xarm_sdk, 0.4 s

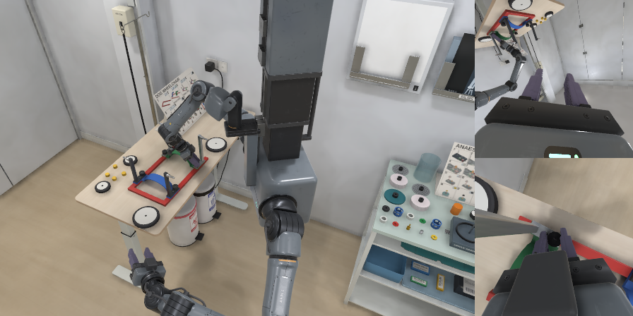R 299 -548 935, -50 3 -86, 5 100 0, 27. L 514 200 1220, 37 -92 -16, 85 26 45, 44. Base. Camera 284 913 2228, -11 -74 -66, -99 15 -1
right.set_servo_cartesian([298.5, -548.1, 935.1, 179.7, -30.2, 177.5])
right.set_gripper_position(243)
left.set_servo_cartesian([514.3, 200.1, 1219.6, 109.8, 61.3, 39.4])
left.set_gripper_position(397)
base.move(0.0, 0.0, 0.0)

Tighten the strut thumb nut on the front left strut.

right.set_servo_cartesian([299.5, -548.2, 935.1, 180.2, -30.1, 163.1])
right.set_gripper_position(0)
left.set_servo_cartesian([514.8, 200.0, 1219.7, 109.8, 61.2, 39.5])
